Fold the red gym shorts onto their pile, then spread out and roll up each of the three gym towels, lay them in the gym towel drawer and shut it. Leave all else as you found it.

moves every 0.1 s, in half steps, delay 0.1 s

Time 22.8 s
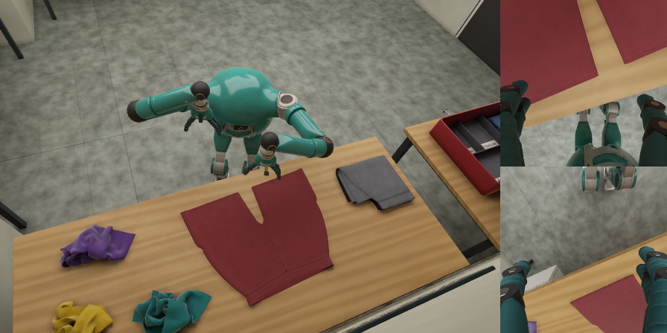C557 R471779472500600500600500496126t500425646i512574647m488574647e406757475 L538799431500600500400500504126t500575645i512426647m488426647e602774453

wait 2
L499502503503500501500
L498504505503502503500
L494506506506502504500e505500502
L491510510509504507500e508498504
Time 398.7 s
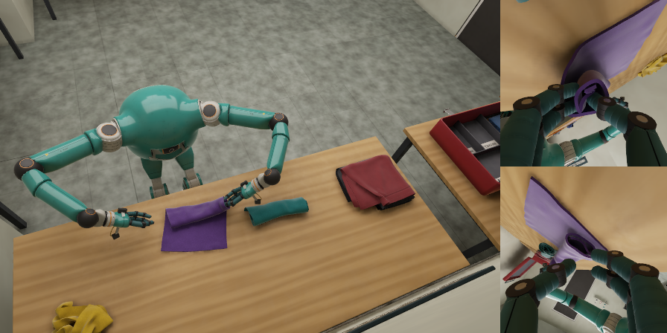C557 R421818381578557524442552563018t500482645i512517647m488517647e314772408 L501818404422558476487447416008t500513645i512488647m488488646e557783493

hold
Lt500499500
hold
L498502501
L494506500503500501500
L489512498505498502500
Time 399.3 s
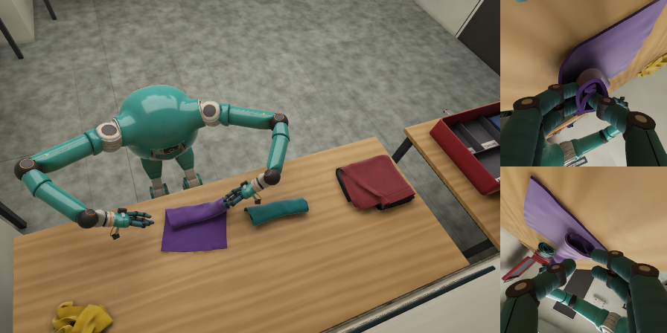C557 R421818381578557525442553562018t500482645i512517647m488517647e314773408 L501818404422558476487447416008t500513646i512488647m488488646e557783493

L485516495505496502500
L485516495503496503500
L485516495504496505500
L484516497506498504500
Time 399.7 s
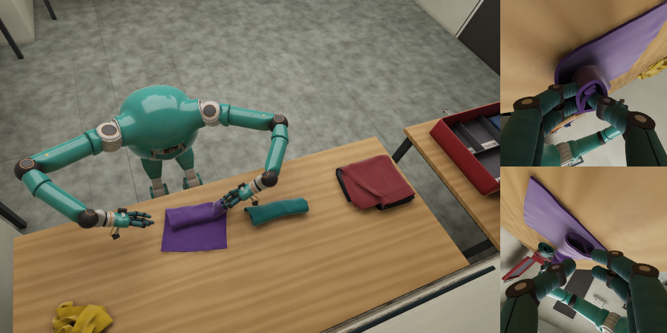C557 R421818381578557525442552562018t500482645i512517647m488517647e314773408 L498821404421557476490450414007t500513646i512488647m488488646e556785492

L484516497505498502500
L483516495505496502500
L483514495505496502500
L483510495505496502500i500501500
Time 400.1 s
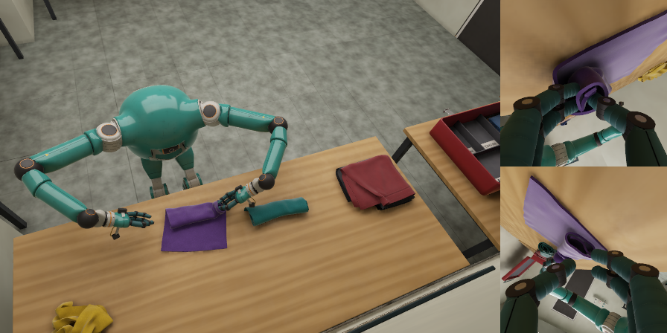C557 R421818381578557525442552562018t500482645i512517647m488517647e314773408 L495824403420556476493453412007t500513645i512488647m488488646e556786490

L485508495507496502500
L485508495507496502500
L483510495505496502500
L483510495505496502500
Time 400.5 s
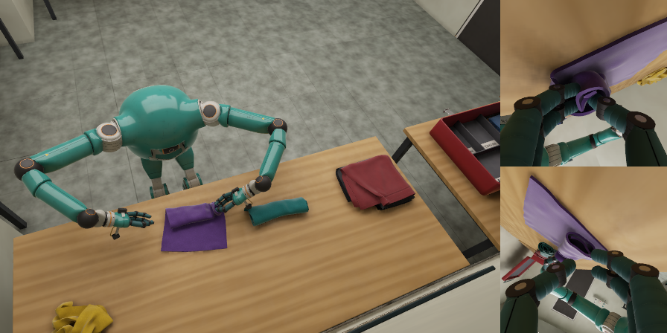C557 R421818381578557525442552562018t500482645i512517647m488517647e314773408 L491826402420556477497457410007t500513646i512489647m488488646e556787488

hold
L496502499502498499500
hold
hold
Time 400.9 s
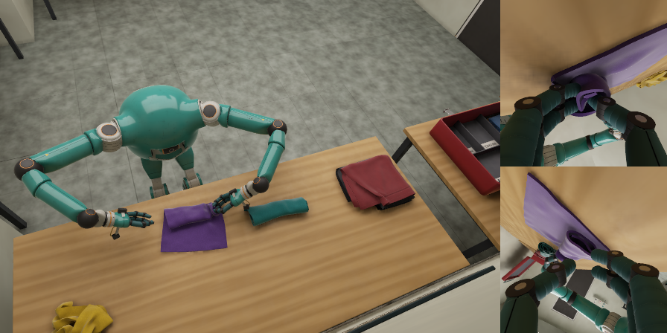C557 R421818381578557525442552562018t500482645i512517647m488517647e314773408 L489827401420556476499460408007t500513646i512489646m488488646e556788487

hold
Lt500503500i500496500m500497500
Lt500509500i500490500m500491500
Lt500512500i500487500m500488500
Lt500512500i500487500m500488500
Lt500511500i500488501m500490501
